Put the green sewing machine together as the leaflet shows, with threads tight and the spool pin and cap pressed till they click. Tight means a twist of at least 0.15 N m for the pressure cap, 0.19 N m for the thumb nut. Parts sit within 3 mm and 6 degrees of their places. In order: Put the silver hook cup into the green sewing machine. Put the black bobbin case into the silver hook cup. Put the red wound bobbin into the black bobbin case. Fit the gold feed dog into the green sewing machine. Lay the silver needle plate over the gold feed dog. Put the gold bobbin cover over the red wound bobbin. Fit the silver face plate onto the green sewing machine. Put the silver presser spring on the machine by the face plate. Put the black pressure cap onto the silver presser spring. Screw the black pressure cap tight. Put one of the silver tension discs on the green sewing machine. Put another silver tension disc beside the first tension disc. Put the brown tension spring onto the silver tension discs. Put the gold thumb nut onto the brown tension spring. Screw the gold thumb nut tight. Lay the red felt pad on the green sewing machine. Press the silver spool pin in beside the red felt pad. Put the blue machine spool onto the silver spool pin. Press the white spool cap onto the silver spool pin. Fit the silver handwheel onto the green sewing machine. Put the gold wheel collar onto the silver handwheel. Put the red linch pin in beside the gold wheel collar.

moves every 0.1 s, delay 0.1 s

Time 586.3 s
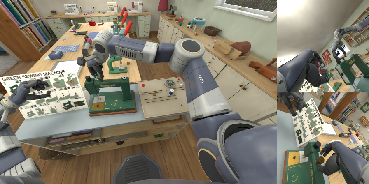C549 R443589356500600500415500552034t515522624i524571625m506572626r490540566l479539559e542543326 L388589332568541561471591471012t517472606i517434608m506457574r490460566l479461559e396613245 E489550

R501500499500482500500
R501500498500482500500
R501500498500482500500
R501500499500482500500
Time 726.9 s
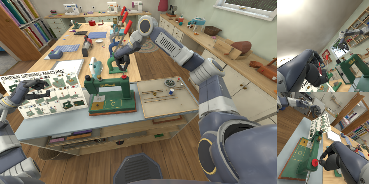C549 R480578360495600499401495515000t515539624i516553625m507545563r490543556l478541551e570560326 L388587332568541561471591471012t517472606i517434608m506457574r490460566l479461559e395612245 E489550

hold
R501498499
hold
hold
hold
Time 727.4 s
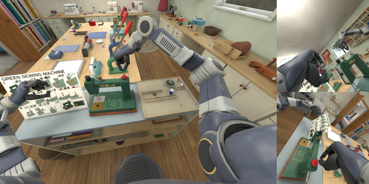C549 R479579360495600499401495515000t515539624i516553625m507545563r490543556l478541551e571559326 L388588332568541561471591471012t517472606i517434608m506457574r490460566l479461559e395613245 E489550

hold
hold
hold
hold
R501497499
R501496499
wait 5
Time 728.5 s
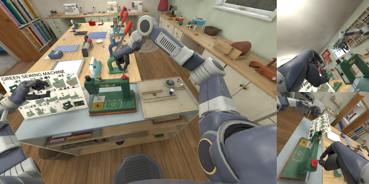C549 R479578360495600499401495515000t515539624i516553625m507545563r490543556l478541551e571559326 L388588332568541561471591471012t517472606i517434608m506457574r490460566l479461559e395613245 E489550

hold
hold
hold
R502498499
R502495498
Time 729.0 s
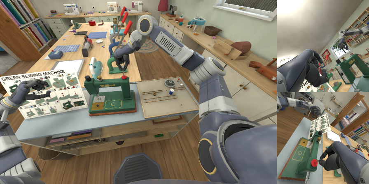C549 R479578360495600499401495515000t515539624i516553625m507545563r490543556l478541551e571559326 L388588332568541561471591471012t517472606i517434608m506457574r490460566l479461559e395613245 E489550

R502494498
R502495499
R501497499
hold
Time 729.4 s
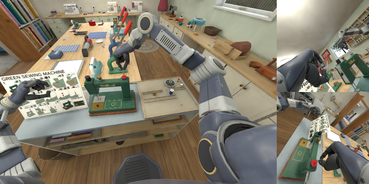C549 R480576360495600499401495515000t515539624i516553625m507545563r490543556l478541551e570558326 L388588332568541561471591471012t517472606i517434608m506457574r490460566l479461559e395613245 E489550

hold
R502499499
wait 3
R500499499
R499499498
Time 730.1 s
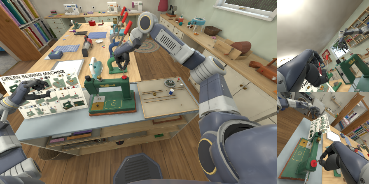C549 R480576360495600499401495515000t515539624i516553625m507545563r490543556l478541551e570558326 L388588332568541561471591471012t517472606i517434608m506457574r490460566l479461559e395613245 E489550

hold
hold
hold
hold
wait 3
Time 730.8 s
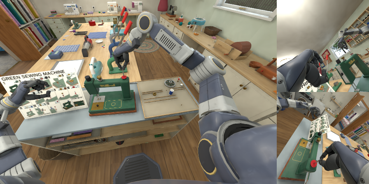C549 R479576360495600499401495515000t515539624i516553625m507545563r490543556l478541551e570558326 L388588332568541561471591471012t517472606i517434608m506457574r490460566l479461559e395613245 E489550

R502500500
hold
hold
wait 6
R501501499
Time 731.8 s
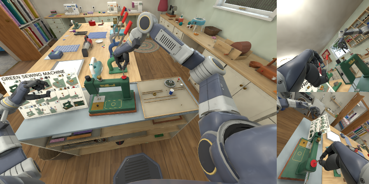C549 R479576360495600499401495515000t515539624i516553625m507545563r490543556l478541551e570558326 L388588332568541561471591471012t517472606i517434608m506457574r490460566l479461559e395613245 E489550

R502502500
R502503500
R502502499
R502501498
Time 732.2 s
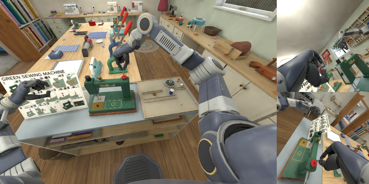C549 R479577360495600499401495515000t515539624i516553625m507545563r490543556l478541551e570558326 L388588332568541561471591471012t517472606i517434608m506457574r490460566l479461559e395613245 E489550

hold
R501500499
hold
hold
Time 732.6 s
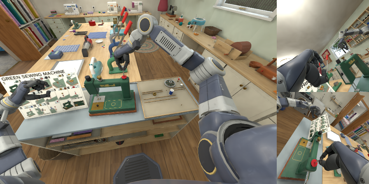C549 R479577360495600499401495515000t515539624i516553625m507545563r490543556l478541551e570559326 L388588332568541561471591471012t517472606i517434608m506457574r490460566l479461559e395613245 E489550

hold
hold
R502501498
R502503498
R502504498
